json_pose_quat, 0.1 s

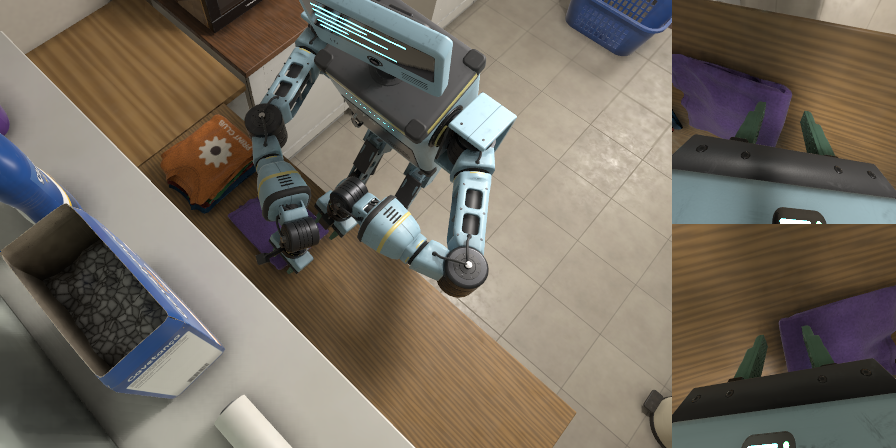R 556 78 968, 17 -20 -97, -7 -98 19, 50. L 407 90 967, 17 -20 -97, 8 98 -19, 50. Base. Camera 752 430 2134, -29 -26 -92, -69 72 2
{"right": {"position": [0.556, 0.078, 0.968], "rotation": [0.096, 0.991, -0.028, 0.090], "gripper": 0.050}, "left": {"position": [0.407, 0.090, 0.967], "rotation": [0.089, 0.029, 0.991, -0.096], "gripper": 0.050}, "base": [0.000, 0.000, 0.000]}

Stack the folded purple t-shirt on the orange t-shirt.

{"right": {"position": [0.557, 0.077, 0.965]}, "left": {"position": [0.407, 0.089, 0.964]}}
